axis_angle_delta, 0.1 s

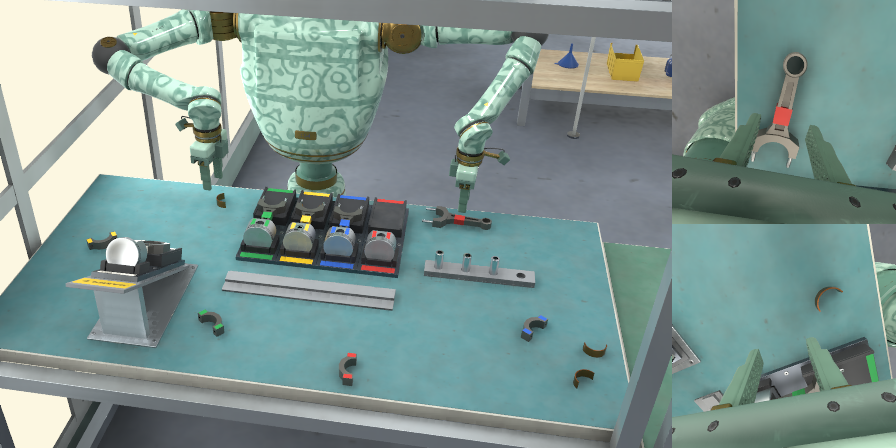R 359 -199 129, -1 1 -100, -98 18 1, 50. L 257 437 70, 0 -1 -100, 100 -10 0, 52. Base. Camera 1961 375 1152, -81 -13 -57, -16 99 1

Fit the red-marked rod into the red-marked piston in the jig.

right position: 0.0 0.0 0.0
left position: 0.0 -0.1 -0.4; rotation: 0.05 -0.13 -0.99 0.1
